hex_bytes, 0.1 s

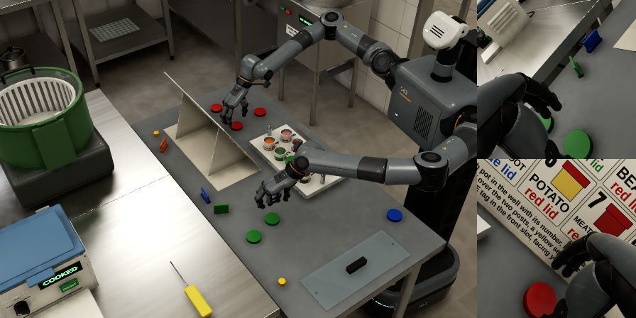R -48 1300 1625, 0 100 0, -76 0 -65, 66, tips 16 6 124, 27 88 125, 6 88 125, -13 40 67. L 77 1260 1144, 0 100 0, 97 0 25, 64, tips 16 -6 124, 27 -87 125, 6 -87 125, -13 -40 67. Base. Camera 1349, -2 68 73, 100 3 0

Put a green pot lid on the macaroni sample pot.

8008008008008008004FE8008008008008008008008008008008008007FA7F98B47FA8007F4551800800800800800800800800800800800800800800800
